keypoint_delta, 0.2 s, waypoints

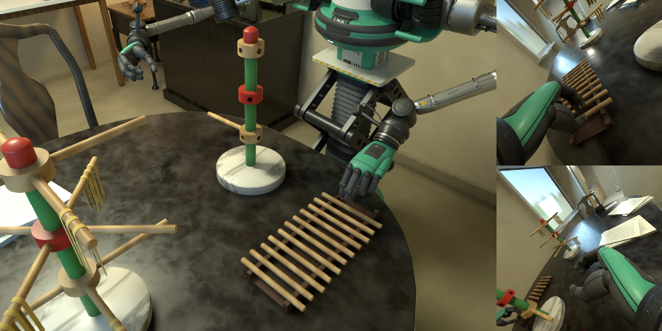R -287 407 956, 69 27 -68, -70 -1 -71, 30, tips 15 24 124, 24 69 126, 6 69 125, -10 40 67, -21 39 59. L 239 575 626, -18 97 -18, 68 25 69, 16, tips 15 -32 124, 24 -62 125, 7 -62 125, -10 -40 66, -21 -39 60. Base. Camera 627, 0 61 79, 100 0 0

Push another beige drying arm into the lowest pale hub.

R500500500497500497503500503t500500500i500499500m500500500r500500500l500501500 L499506499497500497503502503t500500500i500500500m500499501r500500500l501500500 B500500500
